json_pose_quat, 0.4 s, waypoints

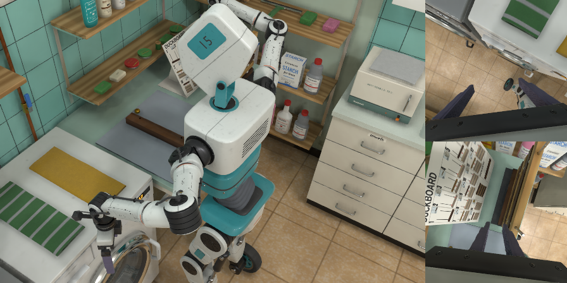R 450 -510 1113, 2 -9 -100, -98 -19 0, 36. L 149 517 947, 0 0 -100, 64 -77 -1, 128. Base. Camera -519 990 2254, 38 -60 -71, -82 -57 5
{"right": {"position": [0.450, -0.510, 1.113], "rotation": [0.030, 0.770, -0.636, 0.036], "gripper": 0.036}, "left": {"position": [0.149, 0.517, 0.947], "rotation": [0.003, -0.939, -0.343, 0.001], "gripper": 0.128}, "base": [0.000, 0.000, 0.000]}

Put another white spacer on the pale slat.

{"right": {"position": [0.430, -0.422, 1.088], "rotation": [0.046, 0.786, -0.614, 0.057]}}
